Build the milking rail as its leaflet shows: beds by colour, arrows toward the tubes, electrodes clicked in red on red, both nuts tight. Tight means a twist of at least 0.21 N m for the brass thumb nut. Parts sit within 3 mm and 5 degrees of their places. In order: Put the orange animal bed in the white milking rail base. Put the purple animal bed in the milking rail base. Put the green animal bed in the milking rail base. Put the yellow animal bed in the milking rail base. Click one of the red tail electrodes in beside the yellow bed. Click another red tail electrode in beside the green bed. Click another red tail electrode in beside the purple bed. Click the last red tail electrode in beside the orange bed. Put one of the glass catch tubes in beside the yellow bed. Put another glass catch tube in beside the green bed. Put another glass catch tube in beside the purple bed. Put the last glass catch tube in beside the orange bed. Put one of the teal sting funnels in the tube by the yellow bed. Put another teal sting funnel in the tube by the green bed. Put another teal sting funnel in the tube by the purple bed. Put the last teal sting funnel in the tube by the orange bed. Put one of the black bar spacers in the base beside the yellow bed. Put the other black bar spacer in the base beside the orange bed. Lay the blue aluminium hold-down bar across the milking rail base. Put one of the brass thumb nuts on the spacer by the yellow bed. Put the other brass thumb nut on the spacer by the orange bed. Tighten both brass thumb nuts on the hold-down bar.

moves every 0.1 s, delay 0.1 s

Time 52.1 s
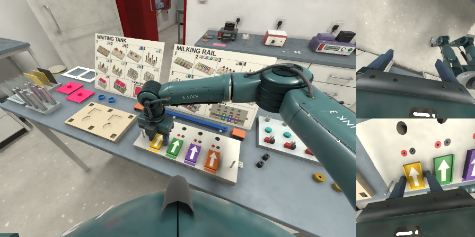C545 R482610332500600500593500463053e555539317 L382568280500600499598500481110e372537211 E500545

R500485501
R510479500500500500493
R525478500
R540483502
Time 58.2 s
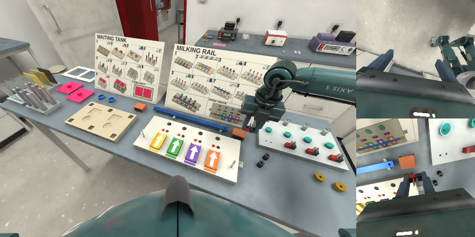C545 R564598337501600500593500463031e619531287 L382568280500600499598500481110e372537211 E500545

R447498506
R447497505e464495530
R447497505
R446498507
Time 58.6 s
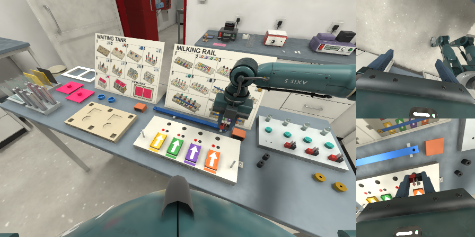C545 R541598339500600500593500463031e605530301 L382568280500600499598500481110e372537211 E500545

R446498508
R447497507
R448496505
R449496504
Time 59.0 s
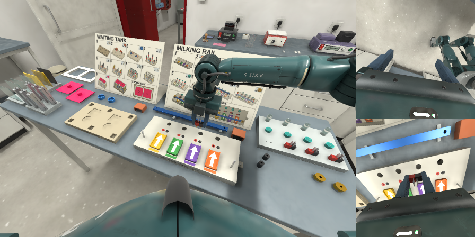C545 R518597342500600500593500463031e586530312 L382568280500600499598500481110e372537211 E500545

R450498504
R452500506
R456503506
R471513504
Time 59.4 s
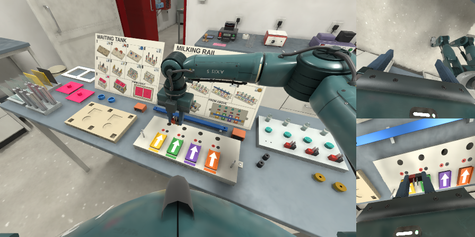C545 R499596344500600500593500463031e565531316 L382568280500600499598500481110e372537211 E500545

R487522502
R497521501
R500514501
R500507500
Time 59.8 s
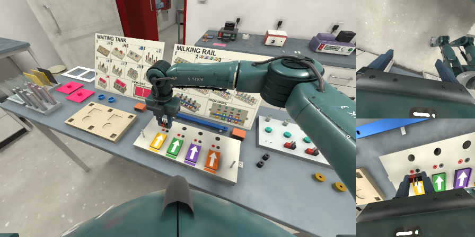C545 R488603345500600500593500463031e557535317 L382568280500600499598500481110e371537211 E500545

hold
hold
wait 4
R499500501
R498501501
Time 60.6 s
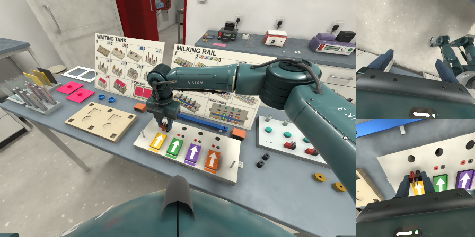C545 R488605345500600500593500463031e557536317 L382568280500600499598500481110e372537211 E500545

hold
hold
R500503501
R500505501
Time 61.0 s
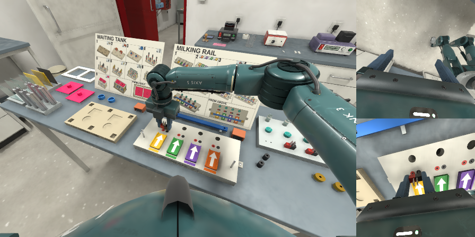C545 R488605346500600500593500463031e556537317 L382568280500600499598500481110e372537211 E500545

R500506500
R499505500
R499504500
R499503500
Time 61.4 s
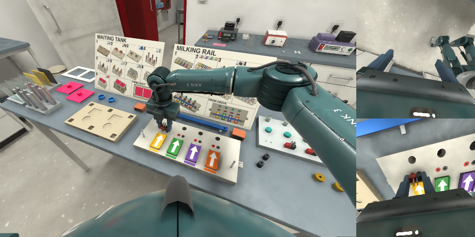C545 R488607346500600500593500463031e556538317 L382568280500600499598500481110e372537211 E500545

hold
hold
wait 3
R500502500
R501505500
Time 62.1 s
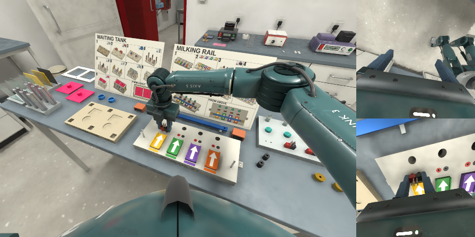C545 R487608346500600500593500463031e555538317 L382568280500600499598500481110e372537211 E500545

R501507500
R500506500
R500505500
hold
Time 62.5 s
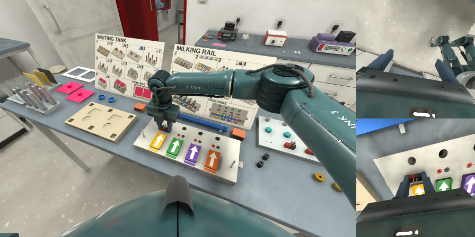C545 R488609346500600500593500463031e555539317 L382568280500600499598500481110e372537211 E500545

R500503499
R500501499
R500500500
R500499500
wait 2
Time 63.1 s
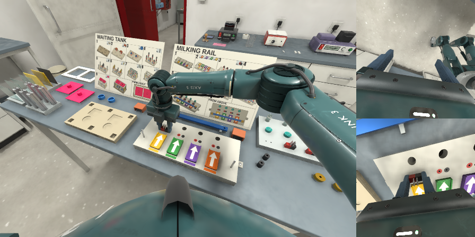C545 R488609346500600500593500463031e556539317 L382568280500600499598500481110e372537211 E500545

R500500500
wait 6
R500501500500500500515
R500501500500500500510
hold
hold
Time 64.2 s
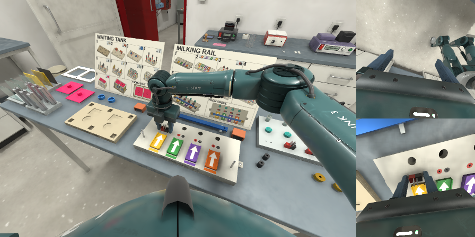C545 R488610346500600500593500463040e556539317 L382568280500600499598500481110e372537211 E500545

R500494500
R499485500
R502474500
R506466498
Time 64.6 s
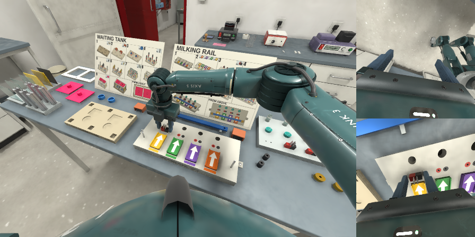C545 R488608346500600500593500463041e556538317 L382568280500600499598500481110e372537211 E500545

R515462497500500500505
R527463496e528475497
R539471494
R548483491
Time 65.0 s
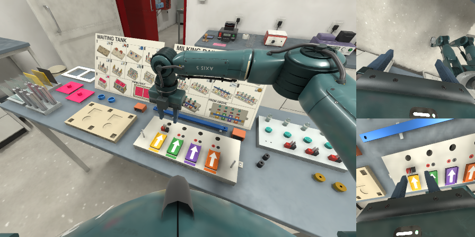C545 R492593345500600501593500464046e564528316 L382568280500600499598499481110e372537211 E500545

R553494489
R555501489
R556505491
R555506493
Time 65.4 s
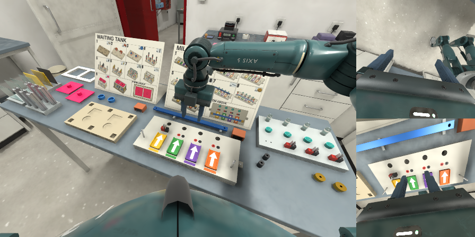C545 R516587340500600501593501463046e585525311 L382568280500600499598499481110e372537211 E500545

R555506492
R555505491
R555504491
R555504492
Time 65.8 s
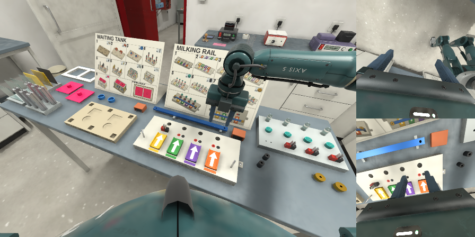C545 R540589337500600501593501464046e606527300 L382568280500600499598499481110e372537211 E500545

R554504493e534503465
R554503493e529502465
R554504493e527503463
R555506493
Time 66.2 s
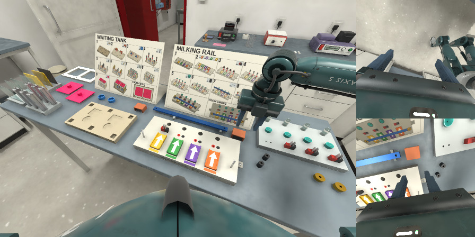C545 R563591334500600501593501464046e621529285 L382568280500600499598499481110e372537211 E500545

R555506493
R555504492
R555504491
R554507490
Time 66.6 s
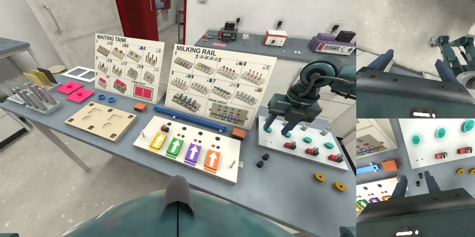C545 R584593331500600500593501464046e630532269 L382568280500600499598499481110e372537211 E500545

R544514492
R527523496
R512526499
R504524501
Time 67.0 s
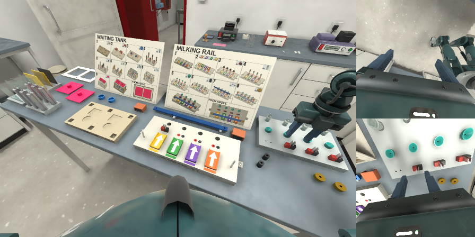C545 R606599327500600500593501464046e634535258 L382568280500600499598500481110e371537211 E500545

R501516501
R500507500
hold
hold
